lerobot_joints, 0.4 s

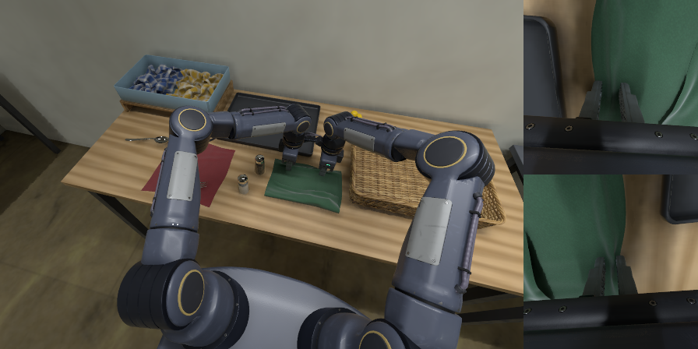R joints -1 67 23 67 -47 62 -50, 588 -66 13, 0 0 -100, 100 0 0, 14. L joints 10 75 49 68 -73 75 -41, 584 57 13, 1 0 -100, -100 1 -1, 22. Torso joints 566. Base. Head 15 55. Camera 44 19 709, 55 15 -82, 26 -97 0
{"right_j1.pos": -1.0, "right_j2.pos": 66.9, "right_j3.pos": 22.7, "right_j4.pos": 67.2, "right_j5.pos": -47.3, "right_j6.pos": 61.8, "right_j7.pos": -50.4, "right_grip.pos": 13, "left_j1.pos": 10.2, "left_j2.pos": 75.4, "left_j3.pos": 49.3, "left_j4.pos": 67.8, "left_j5.pos": -72.5, "left_j6.pos": 74.8, "left_j7.pos": -41.3, "left_grip.pos": 20, "t1.pos": 566.4, "forward.pos": 0.0, "left.pos": 0.0, "turn_left.pos": 0.0, "pan.pos": 15.1, "tilt.pos": 55.0}

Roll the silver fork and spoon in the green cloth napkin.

{"right_j1.pos": -0.9, "right_j2.pos": 66.5, "right_j3.pos": 22.5, "right_j4.pos": 68.6, "right_j5.pos": -47.3, "right_j6.pos": 61.4, "right_j7.pos": -49.8, "right_grip.pos": 6, "left_j1.pos": 10.3, "left_j2.pos": 75.2, "left_j3.pos": 49.0, "left_j4.pos": 68.8, "left_j5.pos": -72.3, "left_j6.pos": 75.0, "left_j7.pos": -40.6, "left_grip.pos": 6, "t1.pos": 566.1, "forward.pos": -0.1, "left.pos": 0.1, "turn_left.pos": 0.0, "pan.pos": 15.2, "tilt.pos": 54.9}
